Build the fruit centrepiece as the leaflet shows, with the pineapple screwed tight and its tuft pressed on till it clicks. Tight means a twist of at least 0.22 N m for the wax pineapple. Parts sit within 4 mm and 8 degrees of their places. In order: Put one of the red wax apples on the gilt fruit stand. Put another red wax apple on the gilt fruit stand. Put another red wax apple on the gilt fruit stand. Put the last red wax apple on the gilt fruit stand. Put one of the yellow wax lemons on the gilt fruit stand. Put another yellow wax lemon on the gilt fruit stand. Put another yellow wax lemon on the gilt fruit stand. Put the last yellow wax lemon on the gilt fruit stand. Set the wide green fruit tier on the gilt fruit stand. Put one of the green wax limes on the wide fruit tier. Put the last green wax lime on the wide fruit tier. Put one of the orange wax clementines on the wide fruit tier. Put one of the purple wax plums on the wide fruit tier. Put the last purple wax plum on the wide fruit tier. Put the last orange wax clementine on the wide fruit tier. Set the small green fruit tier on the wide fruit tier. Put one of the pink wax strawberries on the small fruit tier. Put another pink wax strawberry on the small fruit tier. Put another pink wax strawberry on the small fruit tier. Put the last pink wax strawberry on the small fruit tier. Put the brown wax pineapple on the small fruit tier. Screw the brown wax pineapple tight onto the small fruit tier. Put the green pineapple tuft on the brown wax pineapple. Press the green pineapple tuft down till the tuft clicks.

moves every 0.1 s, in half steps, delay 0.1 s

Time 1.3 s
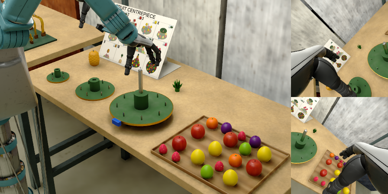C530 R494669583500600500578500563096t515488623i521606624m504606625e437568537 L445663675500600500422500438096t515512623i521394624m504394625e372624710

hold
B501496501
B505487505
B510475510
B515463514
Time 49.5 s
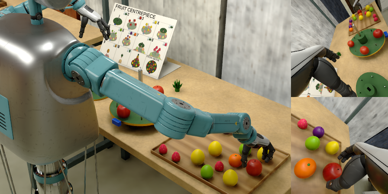C530 R590749553500600500592500540069t515505624i521589626m504589625e517669503 L440690702501600500402501519096t515512623i521394624m504394625e351668698

R500526500
hold
hold
hold
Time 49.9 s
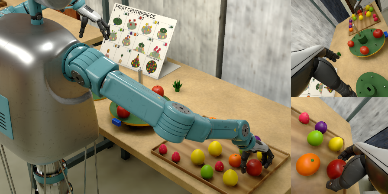C530 R590752553500600500592500540069t515505624i521589626m504589625e517672504 L440690702501600500402501519096t515512623i521394624m504394625e351668698

Rt500505500i500496500m500495500
hold
Rt500505500m500495500
Rt500505500i500496500m500495500
Rt500504500i500496500m500495500
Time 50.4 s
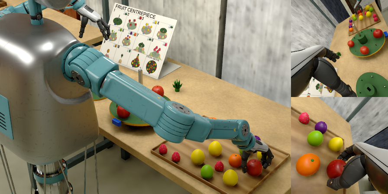C530 R590752553501600500592500540061t515509624i521585626m504584625e517671503 L440690702501600500402501519096t515512623i521394624m504394625e351668698

Rt500504500i500496500m500495500
Rt500504500i500496500m500495500
Rt500499500i500495500m500498500
Ri500495500m500500499
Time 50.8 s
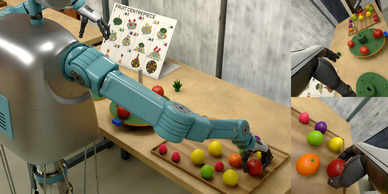C530 R590752553501600500592500540052t515513624i521580626m504579626e517671503 L440690702501600500402501519096t515512623i521394624m504394625e351668698

Ri500498500
Rt500511499i500495499m500496499
Rt501522497i500490498m500493499
Rt502529495i500484497m500490499
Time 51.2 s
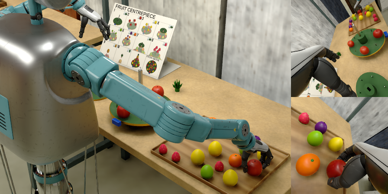C530 R590752553501600500592500540050t515513624i521578625m504578625e517671503 L440690702501600500402501519096t515512623i521394624m504394625e351668698

R500490500m500491498
R500474500t502527494i499483497m500489498
R500454500
R498440500
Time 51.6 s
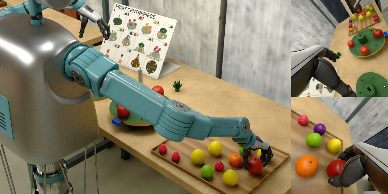C530 R590749553501600500592500540047t516515624i521577625m504577625e517670503 L440690702501600500402500519096t515512623i521394624m504394625e351668698

R494428506500498500500
R485420517500496502500
R467428534500494502500
R446450548500494500500
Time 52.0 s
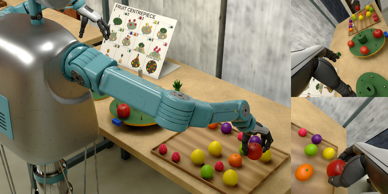C530 R587732557500600500591500542047t516516624i521577625m504577625e517657498 L440690702501600500402500519096t515512623i521394624m504394625e351668698

R433474559500494500500
R429490567500494500500
R429498571500492502500
R431500571502492502500
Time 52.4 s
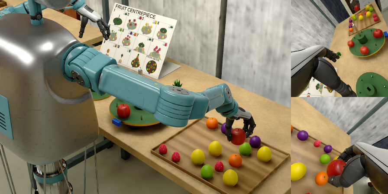C530 R572728570501600499589500546047t516516624i521577625m504577625e517657498 L440690702501600500402500519096t515512623i521394624m504394625e352668698

R431498569502494500500
R431498567500494500500
R431498565500492500500e508540525
R431498563500492502500
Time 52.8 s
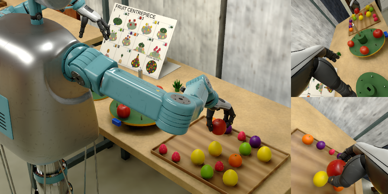C530 R560728583501600500587500550047t516516624i521577625m504577625e518663501 L440690702501600500402500519096t515512623i521394624m504394625e352668698

R429498565500494502500
R425498567500494500500
R425498569500492500500
R429498569500492500500
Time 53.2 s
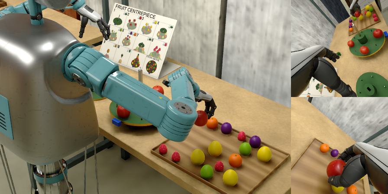C530 R543727599500600500584500555047t516516624i521577625m504577625e519677512 L440690702501600501402500519096t515512623i521394624m504394625e352668698

R431498569500494500500
R429498569500494502500t500526494m501488497
R429498569500492502500
R429498569500492500500e494540580
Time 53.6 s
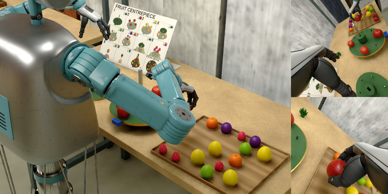C530 R528727614500600500581500559047t515516624i521577625m504577625e519689527 L440690702501600501402500519096t515512623i521394624m504394625e352668698

R431500567500494500500
R433502565500494500500
R440512558
R450520546
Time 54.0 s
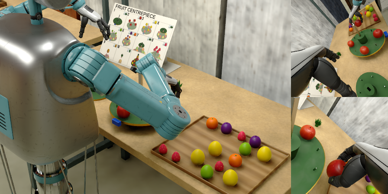C530 R516727626500600500578500562047t515516624i521577625m504577625e517695540 L440690702501600501402500519096t515512623i521394624m504394625e352668698

R466530532500498500500
R483534515
R494528504
hold
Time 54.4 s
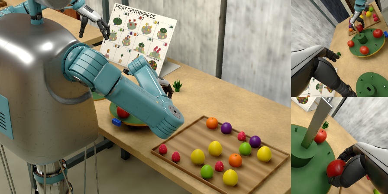C530 R510734632500600499578500563047t515516624i521577625m504577625e513700548 L440690702501600500402500519096t515512623i521394624m504394625e352668698

hold
R502500500
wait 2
R500502500
R500506500
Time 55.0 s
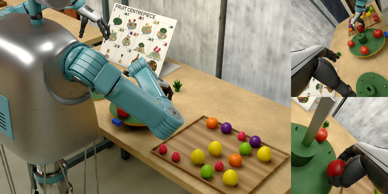C530 R510735632500600500578500563047t515516624i521577625m504577625e513701547 L440690702501600500402501519096t515512623i521394624m504394625e351668698

R500508500
R500510500
R498514500
R498516502
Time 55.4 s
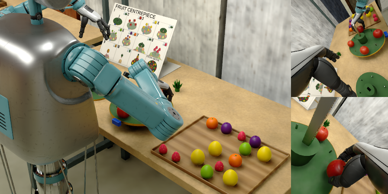C530 R510737632500600500578500563047t515516624i521577625m504577625e512701547 L440690702501600500402501519096t515512623i521394624m504394625e351668698

R498518500
R500518500t502527494
R502516500
R500512500
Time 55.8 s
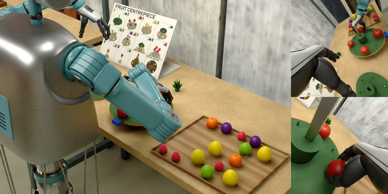C530 R509740632500600500578500563047t515516624i521577625m504577625e511702546 L440690702501600500402501519096t515512623i521394624m504394625e351668698

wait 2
R500504500t501514498i500491499m500494498
Rt500499500i500499500m500499500
Ri500501500m500501500
Rt500499500i500502500m500502500
Rt500499500i500502500m500503500
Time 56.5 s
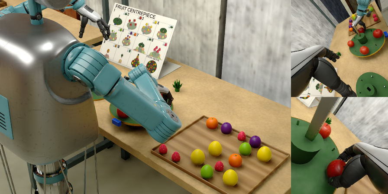C530 R510741632500600500578500563050t515513624i521578626m504578625e511702546 L440690702501600500402501519096t515512623i521394624m504394625e351668698

Rt500498500i500503500m500503500
Rt500492500i500509500m500508500
Rt500490500i500510500m500508500
Rt500494500i500507500
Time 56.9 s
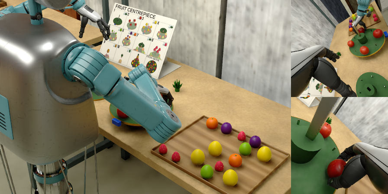C530 R509742632500600500578500563057t515511624i521582626m504582625e511703546 L440690702501600500402501519096t515512623i521394624m504394625e351668698

Ri500502500
Rt500501500
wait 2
R500480500t500502500m500499500e510490505
R500460500t500507500i500496500m500497500e514484507
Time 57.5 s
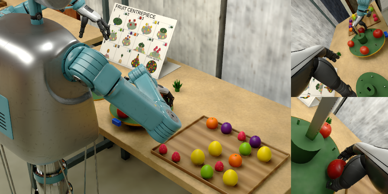C530 R509742632500600500578500563069t515505624i521589626m504588625e511703546 L440690702501600500402501519096t515512623i521394624m504394625e351668698

R508444495t500502500i500499500m500499500e518480505
R523440486t500499500e522476496
R546450471t500497500e526470470
R565470459e526464446
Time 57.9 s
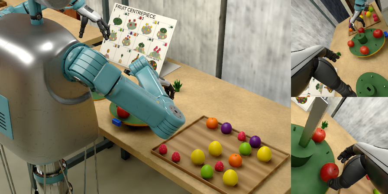C530 R512731631500600500578500563064t515508625i521587626m504587625e514699546 L440690702501600500402501519096t515512623i521394624m504394625e351668698

R578488452e523462432
R584502448e519464429
R586508448e513464429
R584508448e509460432
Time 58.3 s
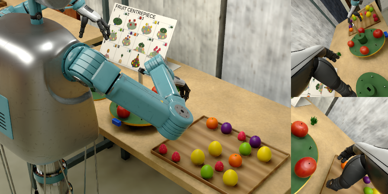C530 R527728621500600500578500563066t515506625i521587626m504587625e519691533 L440690702501600500402501519096t515512623i521394624m504394625e351668698

R582504448
R582502448
R582504448
R580506448
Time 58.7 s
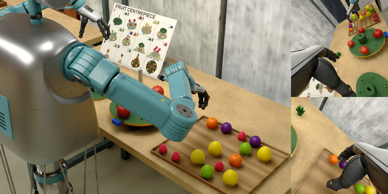C530 R544729610500600500578500563066t515506625i521587626m504587625e521683521 L440690702501600500402501519096t515512623i521394624m504394625e351667698

R580506446
R580506446
R580506446
R580506448
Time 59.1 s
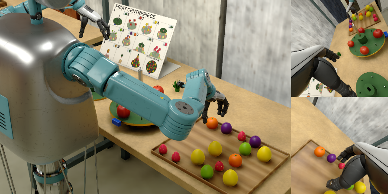C530 R561730598500600500578500563066t515506625i521587626m504587625e521676513 L440690702501600500402501519096t515512623i521394624m504394625e351667698

R580508448
R582506448
R582504450
R580502452
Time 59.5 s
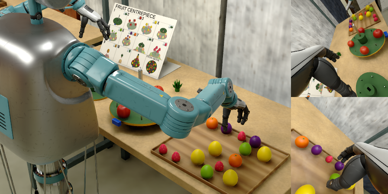C530 R578731587500600500578500563066t515506625i521587626m504587625e521673511 L440690702501600500402501519096t515512623i521394624m504394625e351667698

R580508452
R582514452500502498500
R571538459
R555558466
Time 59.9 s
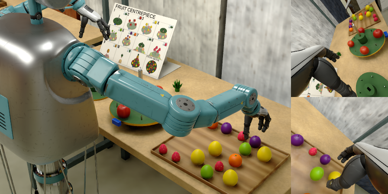C530 R597734575500600500578500562066t515506625i521587626m504587625e523676518 L440690702501600500402501519096t515512623i521394624m504394625e351667698

R532568480
R513566491
R502558498
R498544500
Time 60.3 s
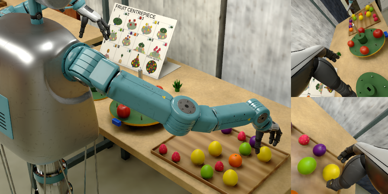C530 R603746571500600500578500562066t515506625i521587626m504587625e523681525 L440690702501600500402500519096t515512623i521394624m504394625e351667698

R500524500
R500510500
hold
hold
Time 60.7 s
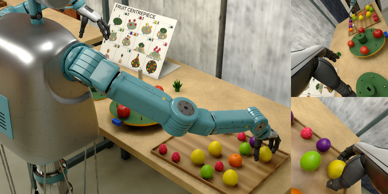C530 R603752571500600500578500562066t515506625i521587626m504587625e522683528 L440690702501600500402501519096t515512623i521394624m504394625e351667698

Rt500502500i500498500m500497500
Rt500505500i500496500m500495500
Rm500495500
Rt500504500i500496500m500495500
Rt500504500i500496500m500495500
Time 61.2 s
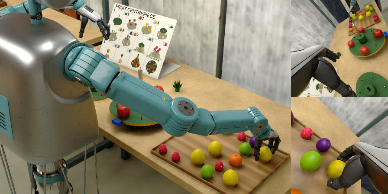C530 R603752571500600500578500562059t515510625i521584626m504583625e522683528 L440690702501600500402501519096t515512623i521394624m504394625e351667698

Rt500504500i500495500m500495500
Rt500504500i500495500m500495500
Rt500504500i500495500m500495500
Rt500504500i500495500m500495500
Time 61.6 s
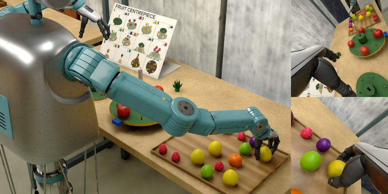C530 R603752571500600500578500562049t515514625i521579626m504578625e522683528 L440690702501600500402501519096t515512623i521394624m504394625e351667698

Rt500499500i500494500m500499500
Ri500494500m500501500
Rt500506499i500497499m500498499
Rt501518497i500492498m500494498
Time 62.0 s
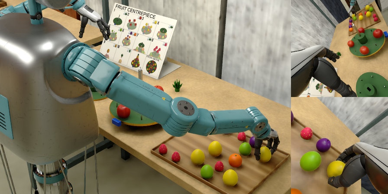C530 R603752571500600500578500562047t515513625i521574626m504575626e522683528 L440690702501600500402501519096t515512623i521394624m504394625e351667698

Rt502528494i500487496m500491497
Rt502528494i499484496m500491498
R500496500i499483496m500490498
R500482500
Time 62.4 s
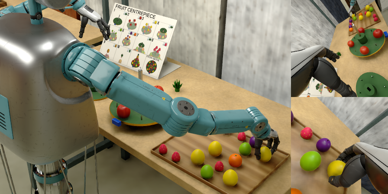C530 R603752571500600500578500562042t515517624i522574625m504575625e522683528 L440690702501600500402501519096t515512623i521394624m504394625e351667698

R500464500
R500446500m501490497
R496434500e506464466
R490420503e505458458
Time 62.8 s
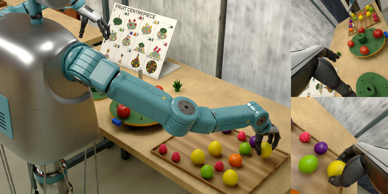C530 R603745571501600500578500562042t515517624i521573625m504574625e523681524 L440690702501600500402501519096t515512623i521394624m504394625e351667698

R479414509e501458456
R457426517500498502500e496460450
R434444523
R416472530
